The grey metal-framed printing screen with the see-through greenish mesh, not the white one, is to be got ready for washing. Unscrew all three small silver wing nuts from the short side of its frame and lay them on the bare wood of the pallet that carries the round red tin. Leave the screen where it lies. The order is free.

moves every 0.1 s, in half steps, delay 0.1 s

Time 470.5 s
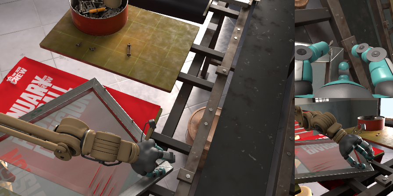C554 R523733360578562511532477408045t500460620i524514620m473515623e377678379

R497502486
R494500483
R495500485
R498500484
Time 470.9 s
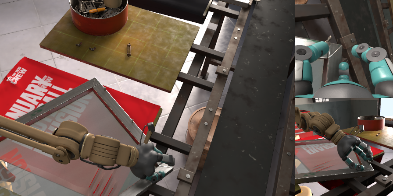C554 R522733357578562511532476408045t500459620i524514620m473515623e377679377

R501500484t500502499
R503498486
R503492491t500503499
R501484496t500503499
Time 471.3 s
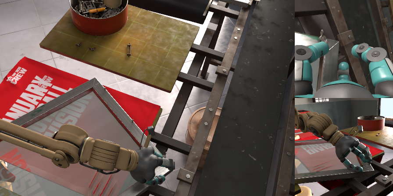C554 R523733354578562511532476408045t500460619i524514620m473515623e377680376

R499482499
R499484501t500501500
R500488503t500499501
Rt500498501
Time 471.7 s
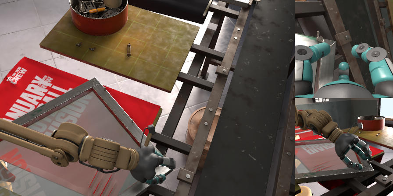C554 R523730354578562511532476408043t500462619i524514620m473515623e377679376

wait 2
Rt500497500m507496500
hold
Rt500498500
Rm507496499
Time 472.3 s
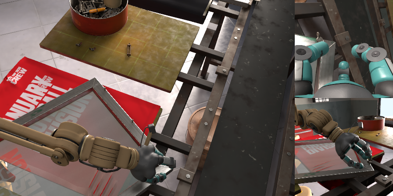C554 R523730354578562511532476408043t500458620i524514620m477513623e377679376

Rm507496499
Rm507496498
Rm507496498
Rm507496498
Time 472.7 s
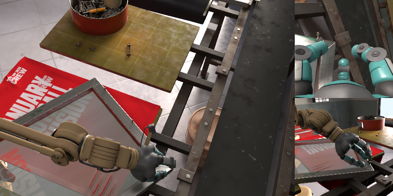C554 R523730354578562511532476408038t500458620i524514620m484509622e377679376

Rm506496497
Rm506497497
Rm503499499
hold
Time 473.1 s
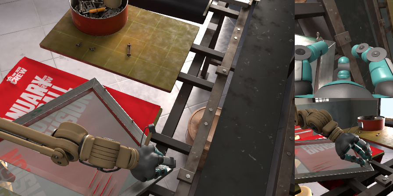C554 R523730354578562511532476408032t500458620i524514620m491505619e377679376

R499500501500502500500
R500500503504514504500
R503500503509528508500
R503500506510534510500
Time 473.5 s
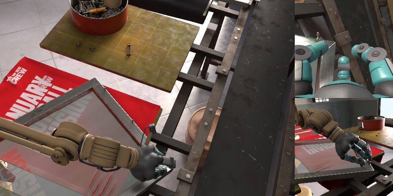C554 R523730354577563508526479406033t500458620i524514620m490506620e377679378

R503502506510536510500
R502502507511536508500
R503504508511536508500
R503504508511536508500
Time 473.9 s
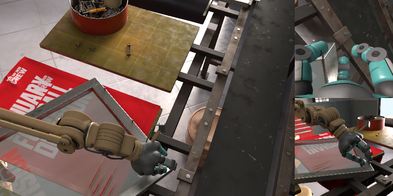C554 R524730355573568495505487401033t500458620i524514620m490506620e378679381

R504506510510534507500
R506516508504522504500
R510524507501508501500
R506520511
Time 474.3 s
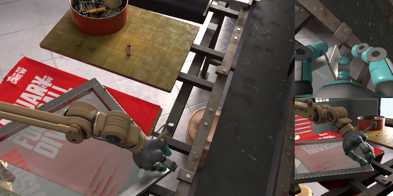C554 R525733357567572484483493402033t500458620i524514620m490506620e381686384

R496508516
R488502519
R485502516
R482500507t500499501
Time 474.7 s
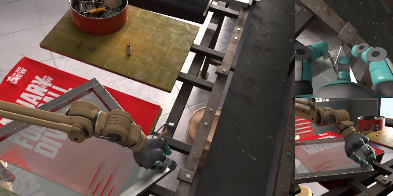C554 R524735360568572484483494402033t500458620i524514620m490506620e380682386

R479498502t500499500
R479498499
R480498495t500501499
R483498489t500503499
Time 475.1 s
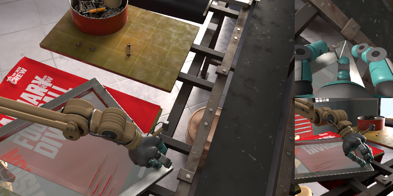C554 R521735361568572484483494402034t500456620i524514620m490506620e378677386

R486498486t500505499
R488498483t500506499
R493498482t500506499
R500498480
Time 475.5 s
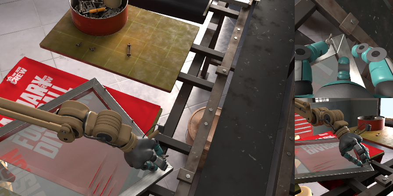C554 R517735358568572484483494402032t500460619i524514620m490506620e376674384

R505498480t500502500
R510500481t500498500
R511498486t500495500
R508484491t500493501
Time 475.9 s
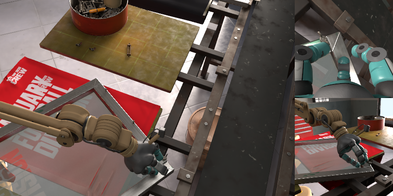C554 R519735354567572484484494402032t500460619i524514620m490506620e377677383

R504474496t500492501
R499480499t500498501
R499492499t500502500
R500498500t500504500
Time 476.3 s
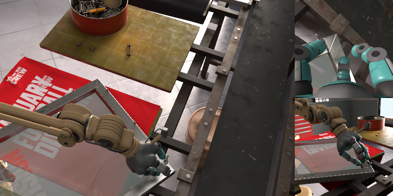C554 R519731353567572484483494402036t500454620i524514620m490506620e377676383

hold
Rt500504500m495503503
Rm494504503
Rm494504503
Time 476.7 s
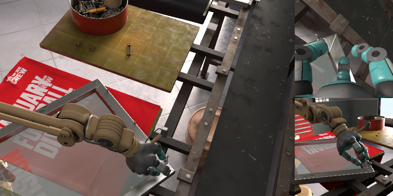C554 R520731353567572484483494402035t500459620i524514620m487507622e377676383

Rm493504503
Rm493504502
Rm493504502
Rm493504502
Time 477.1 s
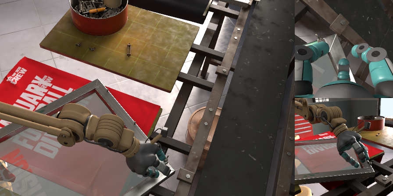C554 R520731353568572484483494402039t500460620i524514620m481511624e377676383

Rm493504502
Rm493504501
Rm493504501
hold
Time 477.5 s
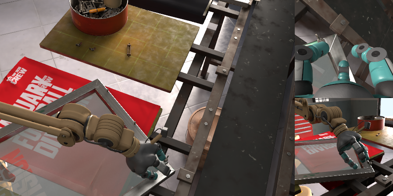C554 R520731353568572484483494402044t500460620i524514620m475515626e377676383

Rm498501500
Rm500500499
R503498500499498499500
R523496502493486499500m501499499
R543494505487474496500m502499498
